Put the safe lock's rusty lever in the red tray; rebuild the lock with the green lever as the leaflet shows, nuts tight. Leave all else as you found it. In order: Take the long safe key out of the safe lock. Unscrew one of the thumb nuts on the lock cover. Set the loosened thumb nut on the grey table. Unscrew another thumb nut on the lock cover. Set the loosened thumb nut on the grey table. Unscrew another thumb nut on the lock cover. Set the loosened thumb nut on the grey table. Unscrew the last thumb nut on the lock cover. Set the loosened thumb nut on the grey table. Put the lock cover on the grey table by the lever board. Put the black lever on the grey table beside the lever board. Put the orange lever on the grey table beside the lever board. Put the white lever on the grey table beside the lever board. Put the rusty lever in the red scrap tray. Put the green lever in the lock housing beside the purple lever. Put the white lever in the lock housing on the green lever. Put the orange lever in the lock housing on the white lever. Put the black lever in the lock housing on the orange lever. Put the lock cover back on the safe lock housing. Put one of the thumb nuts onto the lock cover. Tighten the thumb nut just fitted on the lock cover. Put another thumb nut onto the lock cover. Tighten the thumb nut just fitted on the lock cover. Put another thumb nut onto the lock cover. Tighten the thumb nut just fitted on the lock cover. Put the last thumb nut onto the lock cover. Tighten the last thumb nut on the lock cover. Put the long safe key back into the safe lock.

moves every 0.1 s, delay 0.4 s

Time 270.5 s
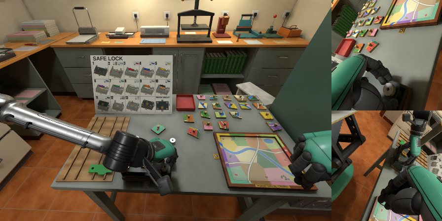C541 R573577281500600500400500508000t515558619i522545623m505540620r490542557l479542552e622567214 L498609306499600500420499440034t515478624i523429626m506429625r490460566l478461560e403521289 E506534

L500499500500515500500e523471501
L500499502500515500500e515483501
L500500502500516500500
L501499501500518500500
L499501499500519500500e477544502
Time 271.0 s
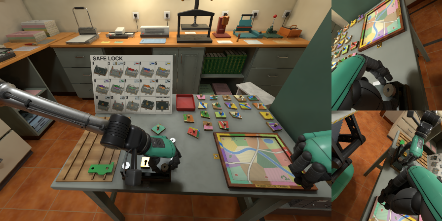C541 R573577281500600500400500508000t515558619i522545623m505540620r490542557l479542552e622568214 L498608306499600500403499474034t515478624i523429626m506429625r490460566l478461560e410508289 E506534

L499500499500519500500e481541500
L499500500500520499500e489536501
L500501500500529500500e500533506
L500501501500540500500e513528513
L500499501500547500500e524519517
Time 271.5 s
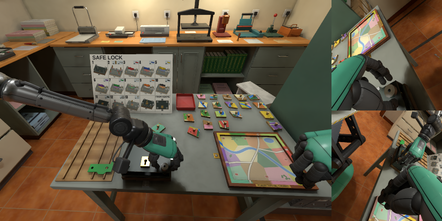C541 R573577281500600500400500508000t515558619i522545623m505540620r490542557l479542552e622567214 L498608306499600500400499505034t515478624i523429626m506429625r490460566l478461560e403522289 E506534

L500500499500549500500e532514519
L501499500500549500500e537508519
L501500500500549500500e540505519
L500500500500549501500e541503516
L500500501501549501500e541500513
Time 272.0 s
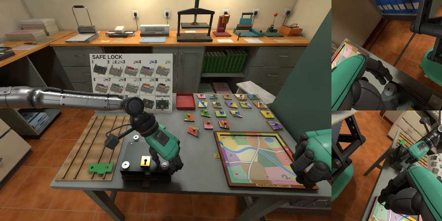C541 R573576281500600500400500508000t515558619i522545623m505540620r490542557l479542552e622567214 L498607306500600500423500564034t515478624i523429626m506429625r490460566l478461560e410534295 E506534

L500500501501549501500e541497510
L500502500501548501500e540493508
L500500500501548501500e536490505
L500500500501547501500t500498500i500501500m500501501e531491502
L500500500501538501500t500497499i500503499m500501500l501500499e522493501
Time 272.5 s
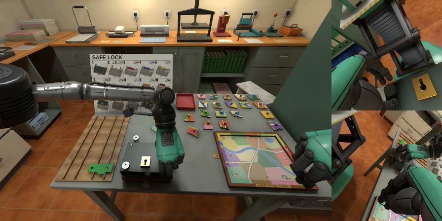C541 R573577281500600500400500508000t515558619i522545623m505540620r490542557l479542552e622567214 L499607305501600500502500600034t515478624i523429626m506429625r490460566l478461560e431535303 E506534

L500500501501526501500t500499500i500501500m500501500l501500500e514494500
L499500501501514501500m500501500
hold
hold
Lt500498500i500503500m500502500
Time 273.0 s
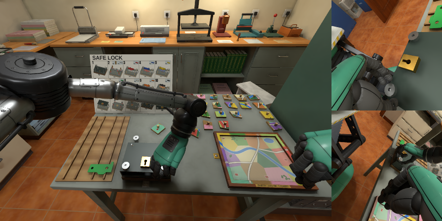C541 R573577281500600500400500508000t515558619i522545623m505540620r490542557l479542552e622567214 L499608305501600499572500570031t515476624i523431625m506429625r490460566l479461560e444532305 E506534

Lt500496500i500506500m500505500
Lt500496500m500505500
L500500500t500496500i500506500m500505500
Lt500496500i500506500m500505500
Lt500496500i500504500m500505500
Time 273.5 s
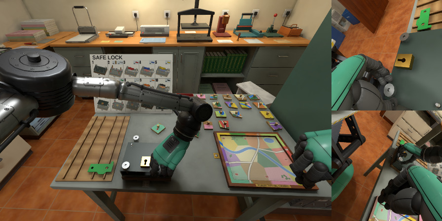C541 R573577281500600500400500508000t515558619i522545623m505540620r490542557l479542552e622567214 L498607305500600500577500564027t515475624i523433626m506432625r490460566l479461560e445531305 E506534

Lt500500499i500503499m500501500
Lt500495499i500504499m500502499r500500499l500500499
Lt501491498i499506498m500503498r500500497l500500498
Lt501488497i499507497m500505497l501500497
Lr500500497
Lt501489497i499508498m500506498r500500497l501500497
L500499500500499500500r500500497
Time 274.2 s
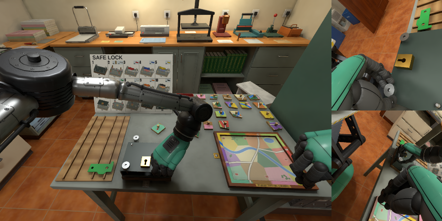C541 R573577281500600500400500508000t515558619i522545623m505540620r490542557l479542552e622567214 L498608305500600500577500564018t515471624i524438626m506438625r490460565l479461559e445531305 E506534

L500499500500493500500r500500497l500500498
L500499500500484499500r500500497l500500498
L500499500500474499500
L500499500500467500500t502489497r500499498l500499498e483503499
L500499500500464500500e480501498
L500499500500463500500e476501497
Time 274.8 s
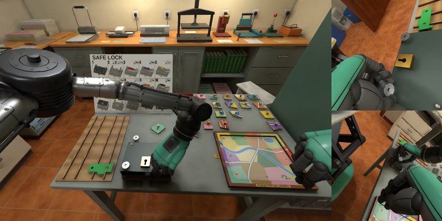C541 R573577281500600500400500508000t515558619i522545623m505540620r490542557l479542552e622567214 L498608305500600500572500569017t514470624i525438626m507438625r490460560l479461555e443532305 E506534

L500499500500463500500t503489497r499499499l500499499e473502496
L500499500500463500500e471502495
L500499500500463499500e470500493
L500499500500463499500i498508497r500499499l500499499e469499491
L500499500500463499500e469498489
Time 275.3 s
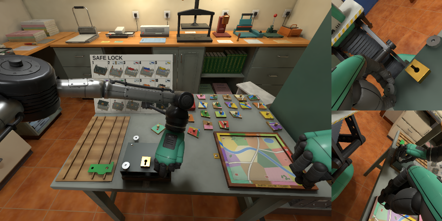C541 R573577281500600500400500508000t515558619i522545623m505540620r490542557l479542552e622567214 L499608306500600500519500598017t514470624i525438626m507438625r490459558l479460552e432534303 E506534

L500500500500463500500e469498488
L500499500500463500500e470496487
L500499500500464499500e471494485
L499499500500464499500e473492484
L499499500500463500500e477488485
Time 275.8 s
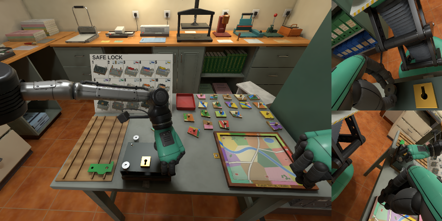C541 R573577281500600500400500508000t515558619i522545623m505540620r490542557l479542552e622567214 L499608306500600500453500588017t515470624i524438626m507439625r490458556l478458551e416533299 E506534

L500499500500463500500e481485486
L500499500500464500500
L499499500501466500500e490482489
L499499499501468500500e494484492
L499499499500470500500e495492493
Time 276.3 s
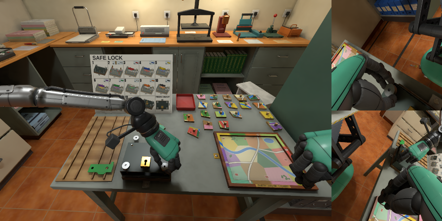C541 R573577281500600500400500508000t515558619i522545623m505540620r490542557l479542552e622567214 L498607306499600500408500539017t515471624i524438625m507439625r490458556l478458551e404528291 E506534

L500500499499471500500e492509495
L500500499500470500500t504488497i498508498r500499499e489519495
L499500499500467500500
L500500499500464501500
L500500499500463501500
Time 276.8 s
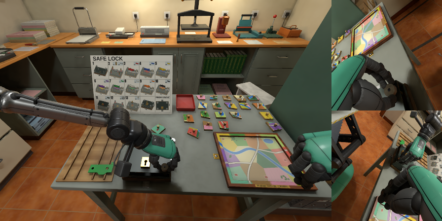C541 R573577281500600500400500508000t515558619i522545623m505540620r490542557l479542552e622567214 L498608306500600500402500481017t515470624i524438625m507439625r490458556l478458551e399524287 E506534

L500500500501462500500e514514513
L500500500501462500500
L500500499500462501500
L501500499500463501500
L501500500500463501500e537510520
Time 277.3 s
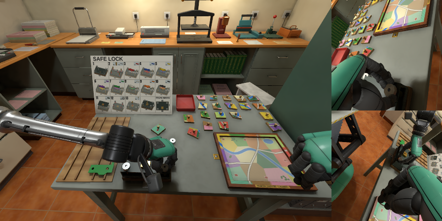C541 R573578281500600500400500508000t515558619i522545623m505540620r490542557l479542552e622568214 L498608306500600499431499428017t515470624i524438626m507439625r490457556l478458551e400534289 E506534

L500500500500462501500e541505520
L501500500500462502500e541506517
L501500500500463502500e539510513
L501500499499463501500e538501511
L501501499499462501500e538491510
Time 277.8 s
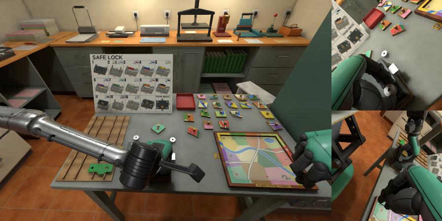C541 R573577281500600500400500508000t515558619i522545623m505540620r490542557l479542552e622567214 L498607306502600500492500400017t515470624i524438626m507439625r490457556l478458551e416538298 E506534

L501500499499464502500e537485508
L501500499500470502500e529485505
L501501499500478501500e520490503
L501500500499487501500e511494501
hold
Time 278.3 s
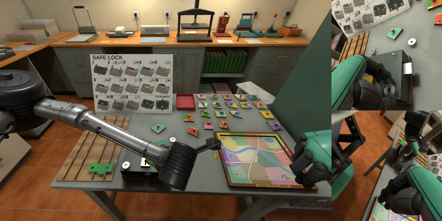C541 R573577281500600500400500508000t515558619i522545623m505540620r490542557l479542552e622567214 L498608305501600500556499417017t515471624i524439626m507439625r490457556l478458551e434537304 E506534

hold
hold
hold
hold
hold
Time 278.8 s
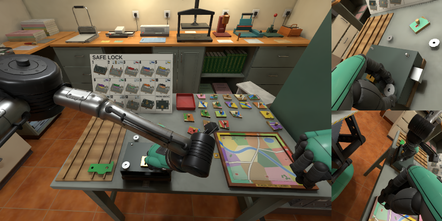C541 R573577281500600500400500508000t515558619i522545623m505540620r490542557l479542552e622567214 L498607305501600500577499436017t515471624i524439626m507439625r490457556l478458551e439534304 E506534

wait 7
Lt503492498i499505498m500503499
Lt501498500i500501500m500501500
Lt500501500i500499500m500499500
Lt500501500i500499500m500499500
Lt500502500i500498500m500498500
Lt500502500i500498500m500498500
L500500499t501506500i500492500m500492500r500501502l500501501
Lm500491500r500503503l501503503
Lt500503500m500494500r500502506l501502505
Lr500501504
L500500500500502500500i500500499l500500502
